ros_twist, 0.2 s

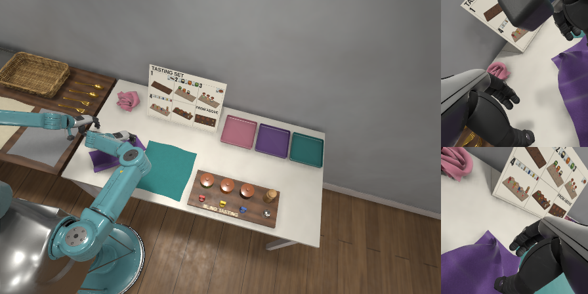R 543 -100 897, 1 0 -100, 80 -61 1, 49, tips 15 15 125, 21 79 125, 4 79 126. L 567 79 923, -1 -1 -100, -90 43 0, 49, tips 15 -15 124, 21 -79 125, 4 -79 126. Base. Camera 36 -581 2051, 46 0 -89, 18 -98 10

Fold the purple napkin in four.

right_twist: {linear: {x: -0.067, y: 0.020, z: -0.037}, angular: {x: -0.03, y: 0.02, z: -0.13}}
right_gripper: {position: 0.050}
right_thumb: {thumb_x: 0.000, thumb_y: 0.000, thumb_z: 0.000}
right_index: {index_x: 0.000, index_y: 0.000, index_z: 0.000}
right_middle: {middle_x: 0.000, middle_y: 0.000, middle_z: 0.000}
left_twist: {linear: {x: 0.048, y: -0.046, z: -0.002}, angular: {x: 0.02, y: -0.02, z: -0.66}}
left_gripper: {position: 0.050}
left_thumb: {thumb_x: 0.000, thumb_y: 0.000, thumb_z: 0.000}
left_index: {index_x: 0.000, index_y: 0.000, index_z: 0.000}
left_middle: {middle_x: 0.000, middle_y: 0.000, middle_z: 0.000}
cmd_vel: {linear: {x: 0.000, y: 0.000}, angular: {z: 0.00}}
